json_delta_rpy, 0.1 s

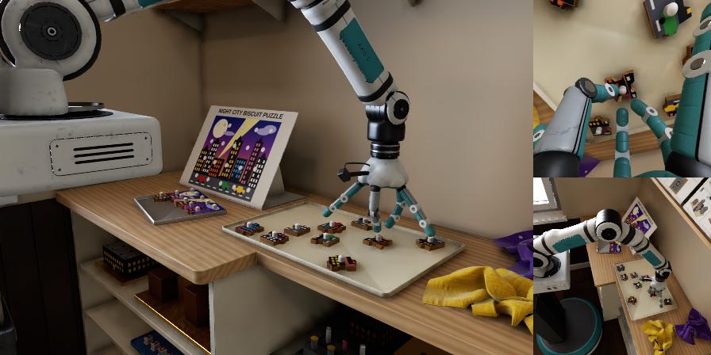R 671 -95 53, 0 0 -100, 94 33 0, 25, tips 0 -21 146, 113 -37 129, 12 16 146, -12 17 146, -113 -37 129. Base. Camera -81 -649 371, 60 77 -23, 79 -62 0

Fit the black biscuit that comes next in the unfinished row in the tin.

{"arm": {"position": {"x": -0.5, "y": 0.4, "z": -5.5}, "grip": 0.15, "thumb": {"thumb_x": 0.0, "thumb_y": 1.1, "thumb_z": 0.0}, "middle": {"middle_x": -1.0, "middle_y": -0.4, "middle_z": 0.0}}}
